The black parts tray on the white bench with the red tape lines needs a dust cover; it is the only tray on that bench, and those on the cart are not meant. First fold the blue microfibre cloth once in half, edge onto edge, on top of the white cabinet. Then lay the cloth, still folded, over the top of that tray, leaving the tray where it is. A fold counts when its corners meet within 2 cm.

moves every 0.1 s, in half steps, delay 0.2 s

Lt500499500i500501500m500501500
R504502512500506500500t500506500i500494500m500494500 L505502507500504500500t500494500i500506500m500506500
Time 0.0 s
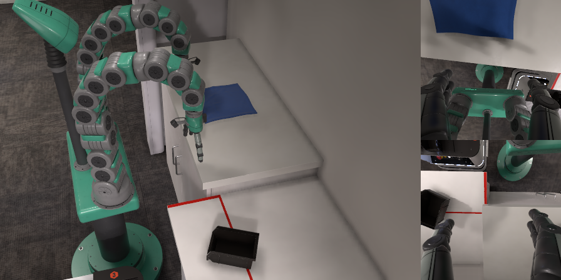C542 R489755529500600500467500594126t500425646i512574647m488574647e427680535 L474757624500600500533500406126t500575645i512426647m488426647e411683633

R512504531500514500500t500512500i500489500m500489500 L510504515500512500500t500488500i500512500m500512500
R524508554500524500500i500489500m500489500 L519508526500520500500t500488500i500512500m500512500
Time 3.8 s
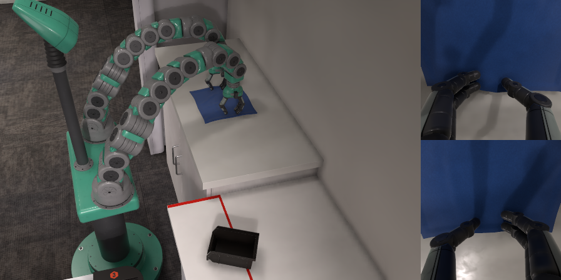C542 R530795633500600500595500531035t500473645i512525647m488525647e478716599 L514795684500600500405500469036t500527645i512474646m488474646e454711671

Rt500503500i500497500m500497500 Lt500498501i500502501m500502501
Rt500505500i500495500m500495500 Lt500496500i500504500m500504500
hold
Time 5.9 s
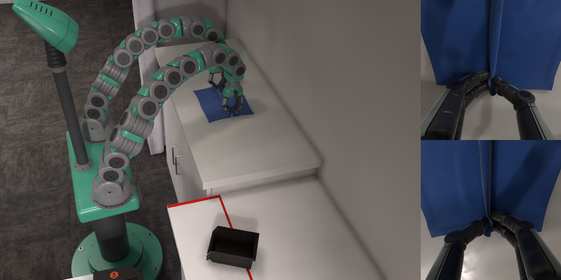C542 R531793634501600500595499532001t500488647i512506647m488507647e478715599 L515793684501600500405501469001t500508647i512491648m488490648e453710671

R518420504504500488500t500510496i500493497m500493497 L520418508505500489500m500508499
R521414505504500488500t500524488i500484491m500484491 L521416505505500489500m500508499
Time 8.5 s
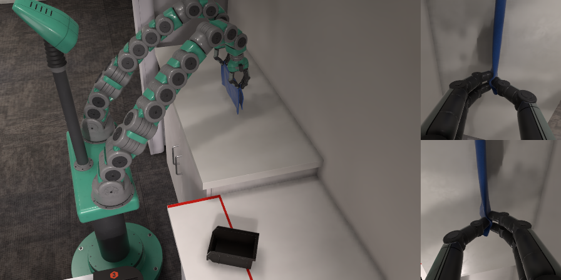C542 R538761636517598506594482531000t500489646i512503647m488504647e477705595 L521761686514599505406515469000t500509646i512495647m488494647e452702666

R448522483500500497500 L448524483501500494500
R444522481 L442522480503500493500e418474509
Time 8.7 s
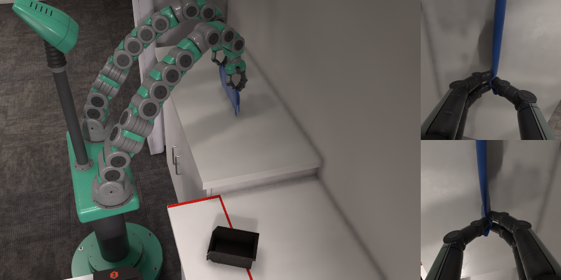C542 R533764635516599505593483531000t500490646i512503647m488504647e471702595 L517764685515599505406516469000t500509646i512496647m488495647e445699666

R441522479503500493500e408480499 L436526479503500493500i500526485
R438526478501500492500i500475485e401486502 L435530478501500494500
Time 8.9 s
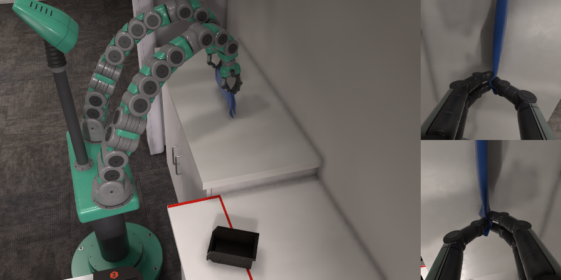C542 R527767632518598506593481531000t500490646i512503647m488504647e462699594 L511766683518598507407519469000t500509646i512496647m488495647e436696667

R437536476501502492500 L434536480501500492500
R434548480503500490500 L436546479503500490500
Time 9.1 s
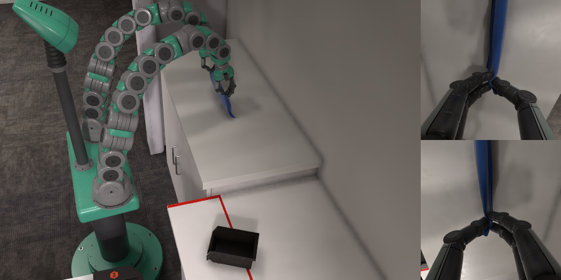C542 R521770630521597507593478531000t500490646i512503646m488504647e451697595 L504770680521598508408522469000t500509646i512496646m488495647e427694668

R438554478502500489500 L436556479503500490500e428504502
R438560478502500489500 L434562480501500492500e430508501
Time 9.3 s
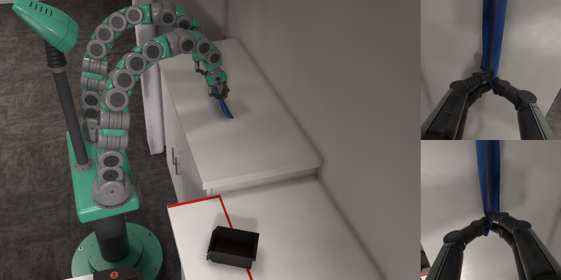C542 R513775628525596509592474530000t500490646i512503646m488504647e440697594 L497775678525596509409527470000t500509646i512496647m488495647e418693667

R438560478501500492500 L436564479501502492500
R443556479500500493500 L440560481501500494500
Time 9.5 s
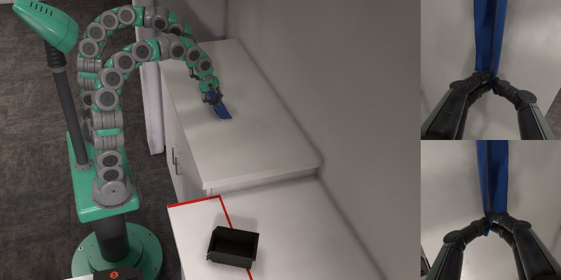C542 R507782626529595510590469530000t500490646i512503646m488504647e431698594 L490782676529595510410531470000t500509646i512496647m488495647e410694667

R451546483499500496500 L450550484499500496500
R463536489 L463536489
